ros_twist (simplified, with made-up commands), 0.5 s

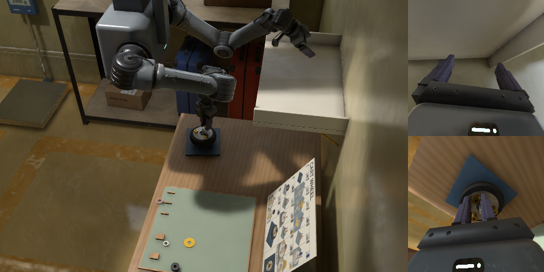R 247 85 88, 0 0 -100, 82 -57 0, 25. L 662 243 462, 59 38 -71, -22 93 31, 94. Base. Camera 529 -1406 1459, -14 71 -69, 98 18 -2

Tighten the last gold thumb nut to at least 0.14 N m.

right_twist: {linear: {x: 0.002, y: -0.001, z: -0.005}, angular: {x: 0.00, y: 0.00, z: 0.00}}
right_gripper: {position: 0.000}
left_twist: {linear: {x: 0.000, y: 0.000, z: 0.000}, angular: {x: 0.00, y: 0.00, z: 0.00}}
left_gripper: {position: 0.094}
cmd_vel: {linear: {x: 0.000, y: 0.000}, angular: {z: 0.000}}
